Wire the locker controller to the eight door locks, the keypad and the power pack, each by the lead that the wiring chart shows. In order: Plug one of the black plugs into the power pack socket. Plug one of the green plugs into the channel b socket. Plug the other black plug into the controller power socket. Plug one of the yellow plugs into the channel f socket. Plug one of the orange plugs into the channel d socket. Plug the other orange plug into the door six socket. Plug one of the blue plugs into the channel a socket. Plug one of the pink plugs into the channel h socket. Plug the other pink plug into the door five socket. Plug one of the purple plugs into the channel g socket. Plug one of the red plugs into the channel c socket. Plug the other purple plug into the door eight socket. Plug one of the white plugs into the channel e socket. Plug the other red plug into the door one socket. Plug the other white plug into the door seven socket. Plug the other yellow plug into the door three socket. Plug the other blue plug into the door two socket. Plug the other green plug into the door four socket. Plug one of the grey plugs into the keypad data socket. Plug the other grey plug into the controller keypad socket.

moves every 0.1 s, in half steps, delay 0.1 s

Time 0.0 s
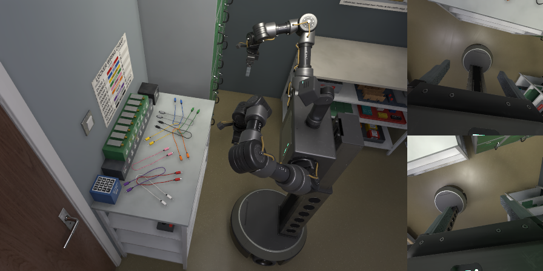C551 R583771605500600500520500598110e645690596 L550759446500600500520500598110e546691384

hold
R500496500 L500496500
R500488500e500490500 L500490500e500490500
R500478500e500478500 L500480500e500478500
R500470500e499468502 L501470498e498468499
R501462498e500462500 L501460498e500462500
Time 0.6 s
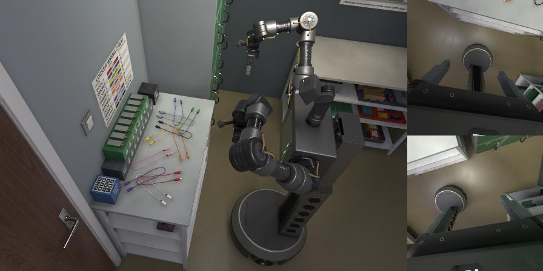C551 R583768605500600500520500598110e645687596 L550755446500600500520500598110e546688384

R501452498e502456497 L500452500e503456499
R500446500e502452494 L500448500e504454501
R500452500e499456497 L501452498e503456499
R500460500e500460500 L501460498e500460500
R500460500e500460500 L500460500e500460500
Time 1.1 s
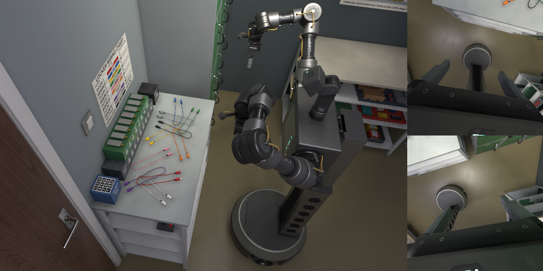C551 R583755605500600500520500598110e645676595 L550743446500600500520500598110e547677384

R500462500e499460502 L499462502e499460502
R500460500e499460502 L500460500e500458500
R501458498e500458500 L500458500e500458500
R501458498e500458500 L500458500e500460500
R500458500e500458500 L501458498e500458500
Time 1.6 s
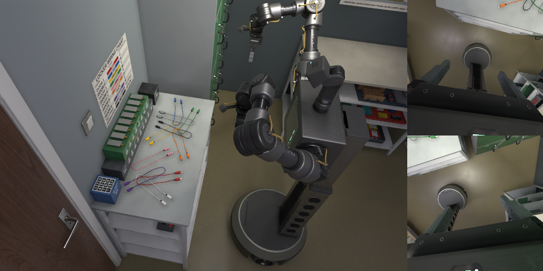C551 R583744605500600500520500598110e645665595 L550731446500600500520500598110e547665384

R500458500e500458500 L501458498e500458500
R500460500e499460502 L500460500e500460500
R500460500e500462500 L500460500e500460500
R500458500e500460500 L500458500e500460500
R500460500e500460500 L500460500e500460500
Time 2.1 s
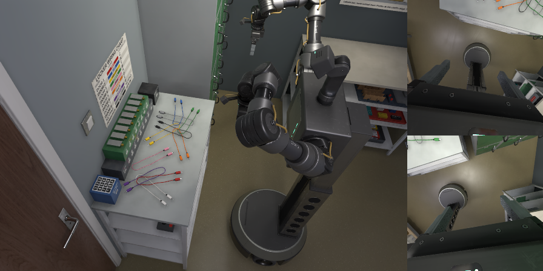C551 R583733605500600500520500598110e645653595 L550720446500600500520500598110e547654384

R501462498e500460500 L500462500e500460500
R501460498e500460500 L500462500e500460500
R500460500e499460502 L500462500e497462501
R500458500e500460500 L501458498e500460500
R500460500e500460500 L501460498e500460500
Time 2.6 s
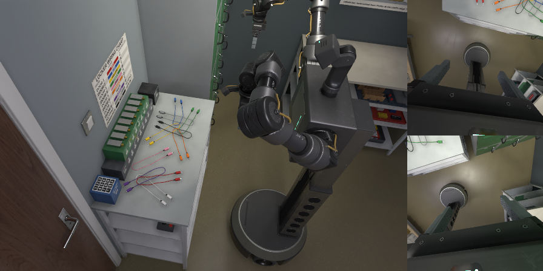C551 R583722605500600500520500598110e645642595 L550709446500600500520500598110e547643384

R500466500e498462503 L500466500e497462501
R500476500e498470506 L500476500e493470500
R500488500e499482504 L500486500e496484499
Re500494500
hold
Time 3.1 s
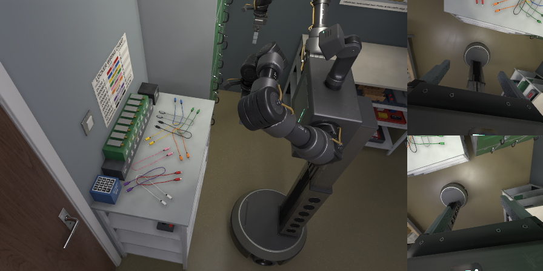C551 R583716605500600500520500598110e645634596 L550703446500600500520500598110e546635384

hold
hold
hold
L500500500
L498502499501496498500
L496504499504490498500
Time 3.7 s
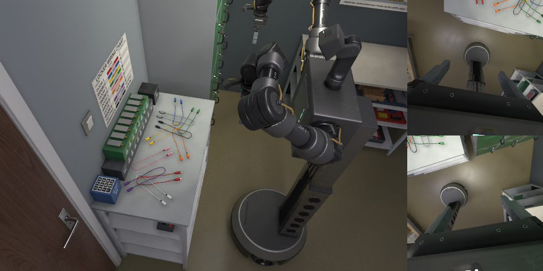C551 R583716605500600500520500598110e645634596 L550703446500600500520500598110e546635384

R498498499 L494508498504486498500
L492510497505480496500
L492512497509474494500
L491516496510470492500
L489520495508466491500
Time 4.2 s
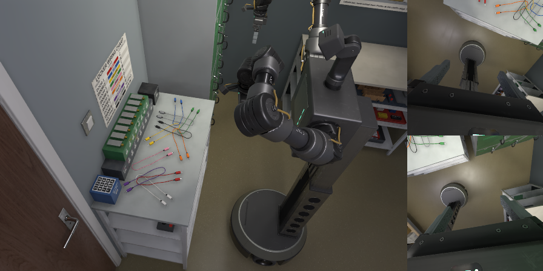C551 R583716605500600500520500598110e644634596 L548705446503600505504495600110e543639380

L486522496509460489500
L484524495510454488500e477550466
L483526493512450486500e477556463
L484528492511444483500
L483532489510440481500
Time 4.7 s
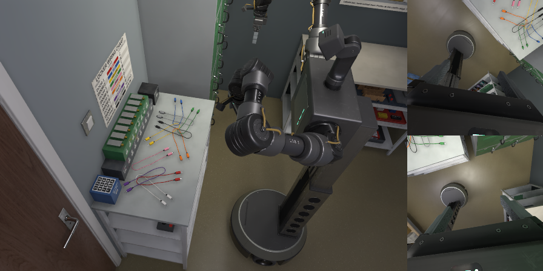C551 R583716605500600500520500598110e645634595 L544711445509598517464488592110e538651371

L482536488510436478500
L481538485509432475500e490572450
L480540482507426471500
L478544478505422470500
L480546475505420467500
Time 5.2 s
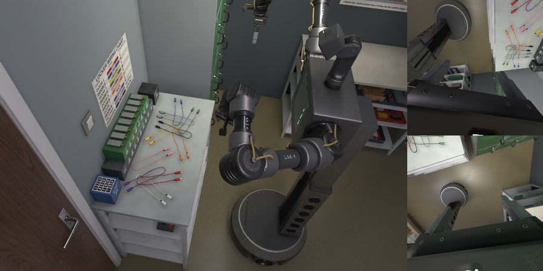C551 R583715605500600500520500598110e645634596 L539721441515593533414496551110e535668358

L483546472504418464500e515574441
L483548467502416461500e520574444
L484552463500414460500e529568442
L484554458500410457500e538564439
L486554455500410457500e545558439
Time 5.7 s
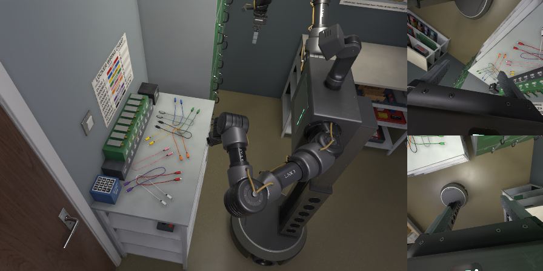C551 R583716605500600500520500598110e645634596 L534735433515587547407529476110e540687342

L490556450498408456500e550552439
L493556445498408453500e555548443
L496556440496408452500e560540446
L499554437495410453500e562534450
L502552435495410456500e566526450
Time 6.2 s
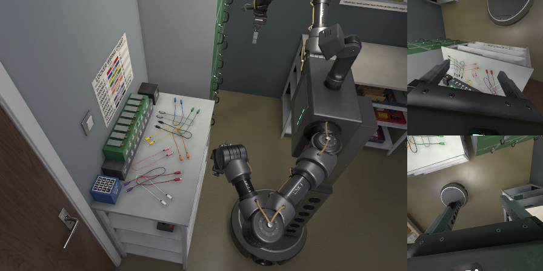C551 R583715605500600500520500598110e645634596 L531750419507583555476555420110e554701326

L504550433495412456500e566516455
L509548429494412458500e565510459
L512544427493414460500
L517542427494416462500
L517538427494420465500
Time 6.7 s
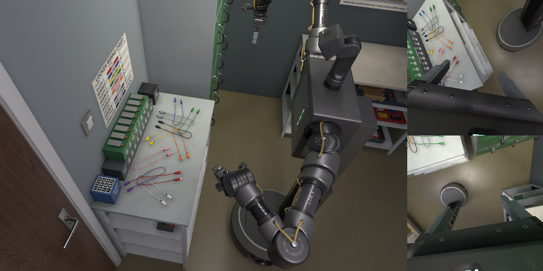C551 R583715605500600500520500598110e645634595 L533764400495585552563543435110e571705314

L518532428495422468500
L520528429493426471500
L521524432493430474500
L521520435494432477500
L521516439493436481500
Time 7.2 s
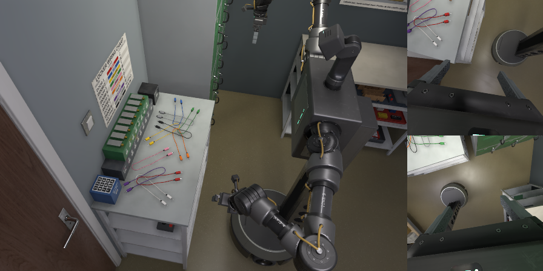C551 R583715605500600500520500598110e644634596 L538772381487590541598516495110e587700307

L520512444494444484500
Re500500500 L520510448495448485500e530470494
L518506452494454487500e525468495
L517504456495458489500e524472497
L513502463496464492500e517478499
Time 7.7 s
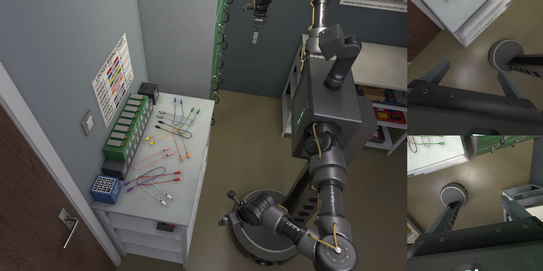C551 R583715605500600500520500598110e644634595 L544776366483595528589502545110e596693305

L513502470496470495500e514482500
L509500475496476495500e510482499
L509500479498480496500
L506500487498486496500
L503500492498494499500
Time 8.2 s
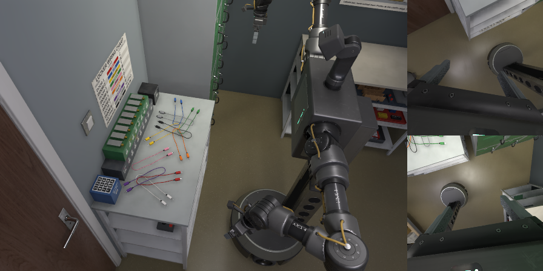C551 R583716605500600500520500598110e645634595 L546776358482596520573500568110e600687305

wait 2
L500500500500500500500
hold
R501500498 L500500500500500500460
R500500493499498502500 L500500500500500500460
R499502483497496501500 L500500500500500500460
